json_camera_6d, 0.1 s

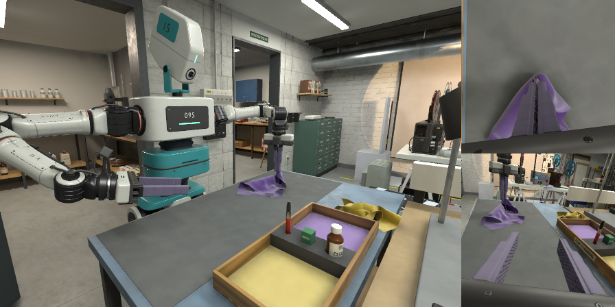R -145 93 640, 87 7 48, 47 17 -87, 64. L 222 73 1051, 1 98 20, 90 8 -42, 2. Base. Camera 364, -1 -98 -20
{"right": {"position": [-0.145, 0.093, 0.640], "rotation": [0.139, -0.983, -0.118, 0.466, 0.170, -0.868], "gripper": 0.064}, "left": {"position": [0.222, 0.073, 1.051], "rotation": [0.432, -0.185, 0.883, 0.902, 0.079, -0.425], "gripper": 0.002}, "base": [0.000, 0.000, 0.000]}

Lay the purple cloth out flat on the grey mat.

{"right": {"position": [-0.145, 0.093, 0.640], "rotation": [0.139, -0.983, -0.118, 0.466, 0.170, -0.868], "gripper": 0.064}, "left": {"position": [0.222, 0.074, 1.055], "rotation": [0.560, -0.171, 0.810, 0.828, 0.105, -0.550], "gripper": 0.000}, "base": [0.000, 0.000, 0.000]}
